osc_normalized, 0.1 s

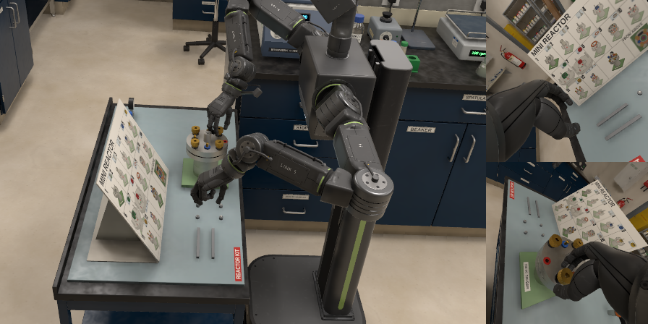R 372 -35 168, -1 -3 -100, 71 70 -2, 32, tips 13 17 104, 20 62 106, 5 61 105, -8 33 55, -18 33 49. L 408 371 206, 0 0 -100, -100 0 0, 33, tips 12 -17 104, 20 -62 106, 5 -62 105, -8 -34 55, -18 -33 50. Base. Camera 452 1534 1146, -8 -82 -57, -100 4 8

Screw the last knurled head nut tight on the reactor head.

[0.003, -0.005, 0.001, 0.004, -0.003, 0.091, 0.20, 0.000, 0.000, 0.000, 0.000, 0.000, 0.000, 0.000, 0.000, 0.000, 0.000, 0.000, 0.000, 0.000, 0.000, 0.000, -0.001, -0.002, 0.001, 0.000, 0.000, 0.000, 0.20, 0.000, 0.000, 0.000, 0.000, 0.000, 0.000, 0.000, 0.000, 0.000, 0.000, 0.000, 0.000, 0.000, 0.000, 0.000, 0.000, 0.000, 0.000]
